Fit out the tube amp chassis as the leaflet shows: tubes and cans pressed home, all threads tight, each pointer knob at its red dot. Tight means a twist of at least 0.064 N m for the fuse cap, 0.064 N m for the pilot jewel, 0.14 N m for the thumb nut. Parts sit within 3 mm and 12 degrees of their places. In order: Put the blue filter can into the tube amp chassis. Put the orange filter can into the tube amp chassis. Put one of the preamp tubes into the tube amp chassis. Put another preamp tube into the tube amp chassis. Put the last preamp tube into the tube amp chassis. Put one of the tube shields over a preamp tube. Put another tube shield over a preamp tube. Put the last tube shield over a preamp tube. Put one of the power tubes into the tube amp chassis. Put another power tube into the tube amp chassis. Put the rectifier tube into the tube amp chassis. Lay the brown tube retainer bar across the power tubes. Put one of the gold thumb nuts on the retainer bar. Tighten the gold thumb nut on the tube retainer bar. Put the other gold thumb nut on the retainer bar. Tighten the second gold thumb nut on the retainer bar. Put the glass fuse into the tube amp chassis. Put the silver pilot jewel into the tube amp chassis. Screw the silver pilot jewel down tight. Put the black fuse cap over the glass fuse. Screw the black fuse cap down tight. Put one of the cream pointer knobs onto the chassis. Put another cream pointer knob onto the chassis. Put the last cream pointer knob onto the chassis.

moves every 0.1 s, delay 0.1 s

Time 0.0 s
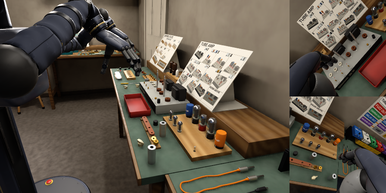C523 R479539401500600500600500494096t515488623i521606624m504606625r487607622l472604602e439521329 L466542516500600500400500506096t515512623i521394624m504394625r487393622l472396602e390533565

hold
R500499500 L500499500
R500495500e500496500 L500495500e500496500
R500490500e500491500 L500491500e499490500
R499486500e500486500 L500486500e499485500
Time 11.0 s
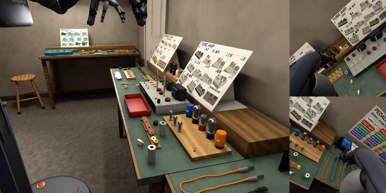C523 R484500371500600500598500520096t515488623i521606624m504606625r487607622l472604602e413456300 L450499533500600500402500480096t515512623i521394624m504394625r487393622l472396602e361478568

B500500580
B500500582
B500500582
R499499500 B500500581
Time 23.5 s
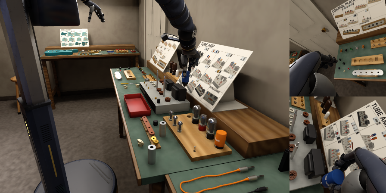C523 R548558469501600500543500590026t515526624i524567625m506567625r490543556l478542551e501468392 L410499611500600500428500430096t515512623i521394624m504394625r487393622l472396602e316479593

R487504553
R487504552
R489504552
R489505553
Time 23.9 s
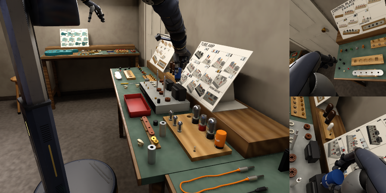C523 R543560492500600500543500590026t515526624i524567625m506567625r490543556l478542551e506479402 L410499611500600500428500430096t515512623i521394624m504394625r487393622l472396602e316479593

R488505553
R489504553500501500500
R489504554
R488505554
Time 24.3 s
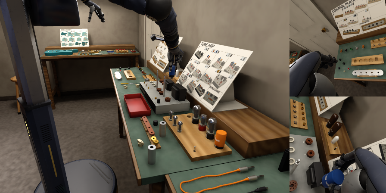C523 R538563515500600500544500590026t515526624i524567625m506567625r490543556l478542551e510490418 L410499611500600500428500430096t515512623i521394624m504394625r487393622l472396602e316479593

R487504554
R488504553
R488505552
R489509550
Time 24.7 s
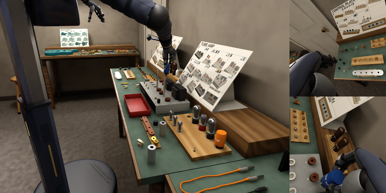C523 R533565538500600500544500590026t515526624i524567625m506567625r490543556l478542551e510499438 L410499611500600500428500430096t515512623i521394624m504394625r487393622l472396602e316479593

R490514544
R493520528t504532488i497481493m500484493
R497522512
R500516501
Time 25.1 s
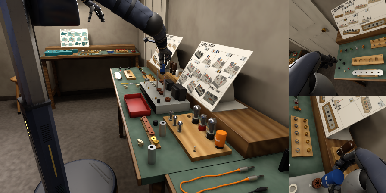C523 R528571556500600500544500590026t515526624i524567625m506567625r490543556l478542551e506504457 L410499611500600500428500430096t515512623i521394624m504394625r487393622l472396602e316479593

hold
hold
hold
R498503500500502500500
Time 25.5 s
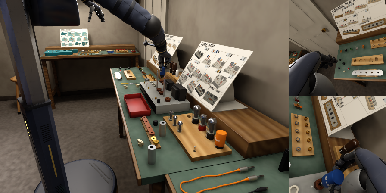C523 R529575556500600500544500590026t515525624i524566625m506567625r490543556l478542551e505506458 L410499611500600500428500430096t515512623i521394624m504394625r487393622l472396602e316479593

R497507499500503500500
R498508499500502500500
R500506499500502500500
R500505499
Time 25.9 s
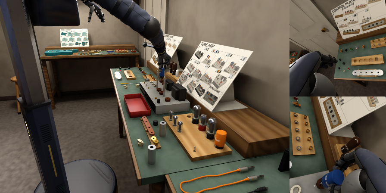C523 R528577556500600500547500588026t515525624i524566625m506567625r490543556l478542551e504507458 L410499611500600500428500430096t515512623i521394624m504394625r487393622l472396602e316479593

R499505499
R499506500
R500507500
R500506499
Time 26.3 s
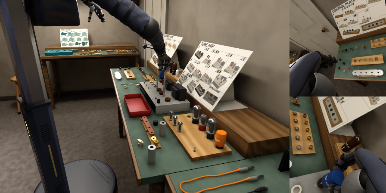C523 R528579556500600500548500588026t515525624i524566625m506567625r490543556l478542551e503508459 L410499611500600500428500430096t515512623i521394624m504394625r487393622l472396602e316479593

hold
hold
hold
R499507499
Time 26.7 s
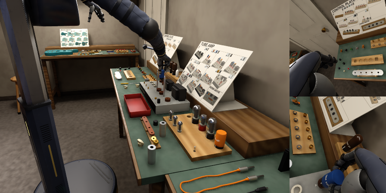C523 R528580556500600500548500588026t515525624i524566625m506567625r490543556l478542551e502508459 L410499611500600500428500430096t515512623i521394624m504394625r487393622l472396602e316479593

R499511499
R500514499
R501516498
R501516497
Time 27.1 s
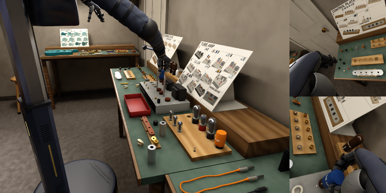C523 R527581556500600501548499588026t515525624i524566625m506566624r490543556l478542551e502509460 L409499611500600500428500430096t515512623i521394624m504394625r487393622l472396602e316479593

Rt504534488i498484495
hold
hold
R500505499
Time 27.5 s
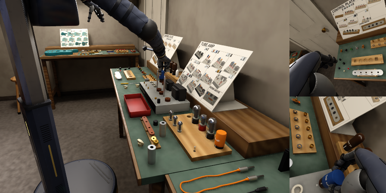C523 R528582556501600501548499588026t514525624i525565625m506566624r490543556l478542551e502509460 L409499611500600500428500430096t515512623i521394624m504394625r487393622l472396602e316479593

R499500499t503526492i498488497m500489496
R499499499t501509498i499496499m500496499
Rt500499500i500500499m500500499
Rt500498500i500502500m500502500
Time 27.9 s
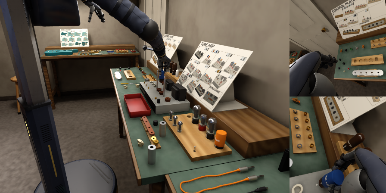C523 R528581556500600500548500588028t515524624i525567625m506567625r490543556l478542551e502509459 L410499611500600500428500430096t515512623i521394624m504394625r487393622l472396602e316479593

Rt500497500i500503500m500502500
Rt500496500i500503500m500503500
R500500500t500493500i499508500m500508500r500498504l500499504
Rt500495500i499507500m500509500r500499504l500499503
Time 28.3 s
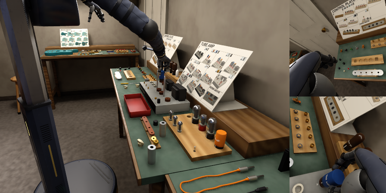C523 R527581556500600500548500588035t514521624i525570625m506571625r490543556l478542551e502509459 L410499611500600500428500430096t515512623i521394624m504394625r487393622l472396602e316479593

Rm500505500r500498507l501498506
Rt501500500m500500501l500499503
R500498500m500498500r500500504l500500503
R501491500r500500502l500500502
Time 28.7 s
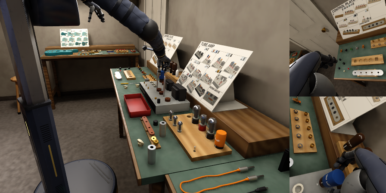C523 R527581556500600500548500588045t515517624i524577625m506577625r490540563l478540556e502509459 L410499611500600500428500430096t515512623i521394624m504394625r487393622l472396602e316479593

R501483500r500500502
R501480500
R500482500r500500502l501500501e507490497
R500490500
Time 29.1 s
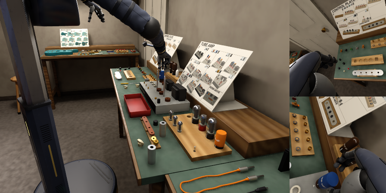C523 R528575556500600500548500588044t515517624i524577625m506576625r490541565l478540558e504507457 L410499611500600500428500430096t515512623i521394624m504394625r487393622l472396602e316479593

R500496500
Rl500499501
hold
R501500496
R505501478500505500500
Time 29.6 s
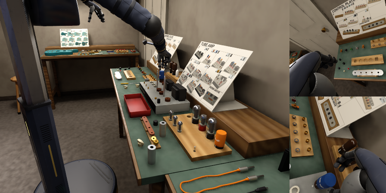C523 R528573556500600500548500588044t515517624i524577625m506576625r490541566l479539560e505505457 L410499611500600500428500430096t515512623i521394624m504394625r487393622l472396602e316479593

R510501457500511500500
R514501445500515500500
R514502443500515500500
R513502444500514501500
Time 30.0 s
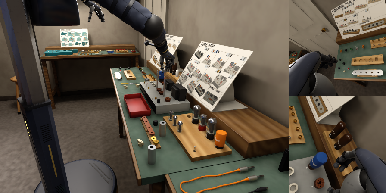C523 R532573538500600500562500579044t515517624i524577625m506576625r490541566l479539560e506506443 L410499611500600500428500430096t515512623i521394624m504394625r487393622l472396602e316479593

R513502445500514501500m500501500
R513502446500515500500e497489459
R514502445500515500500e497486461
R514502444499514500500e496484463
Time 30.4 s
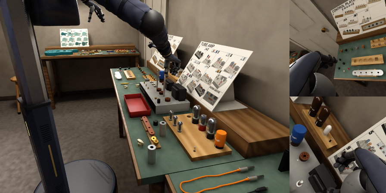C523 R538574514500600501577499564045t515517624i524577625m506577625r490541566l479539560e505503424 L410499611500600500428500430096t515512623i521394624m504394625r487393622l472396602e316479593

R513502444499514500500t500499500
R513501445500515500500
R513501445500515500500
R513501445500514500500
